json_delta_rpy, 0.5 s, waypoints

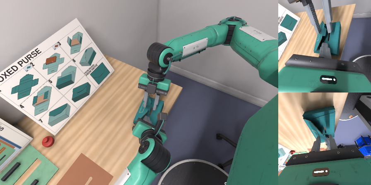R 436 -148 79, -7 46 -88, -98 -18 -1, 29. L 425 -97 51, 50 -63 -60, -85 -20 -49, 0. Base. Camera 275 134 645, 34 -46 -82, -85 -52 -6

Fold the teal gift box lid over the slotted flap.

{"right": {"position": {"x": -0.3, "y": -0.2, "z": -3.1}, "rotation": {"roll": 0.0, "pitch": 0.1, "yaw": 0.0}}, "left": {"position": {"x": 0.8, "y": -0.3, "z": -0.7}, "rotation": {"roll": 0.0, "pitch": 0.0, "yaw": 0.2}, "grip": 0.01}, "base": {"forward": 0.0, "left": 0.2, "turn_left": 0.0}}
